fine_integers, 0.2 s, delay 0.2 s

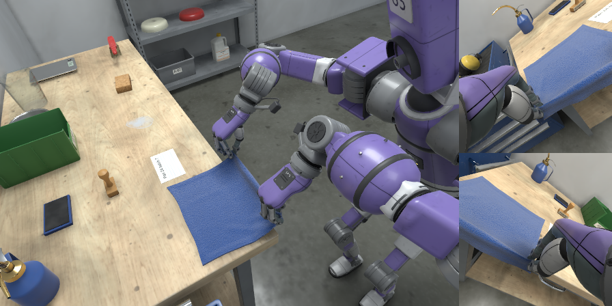R 479 -264 197, 3 0 -100, 100 -5 3, 0, tips 15 36 125, 22 50 126, 5 48 125, -13 47 121. L 489 -34 198, 2 0 -100, -100 6 -2, 0, tips 15 -36 125, 21 -50 126, 3 -49 125, -12 -47 122. Camera 715 290 767, -28 -67 -69, -88 47 -10
47944,-26438,19685,22679,21489,388,0,1502,3577,12474,2164,4976,12550,469,4776,12462,-1252,4688,12117,48908,-3420,19750,-21477,22715,-244,0,1450,-3573,12456,2112,-4998,12554,334,-4945,12478,-1239,-4691,12199

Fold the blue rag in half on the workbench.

47550,-26510,19689,22630,21614,295,0,2103,7816,10062,1812,2340,11139,503,3679,11840,-1249,4672,12109,48528,-3452,19750,-21489,22738,-154,0,2060,-7775,10116,1819,-2390,11148,518,-3773,11799,-1240,-4686,12200
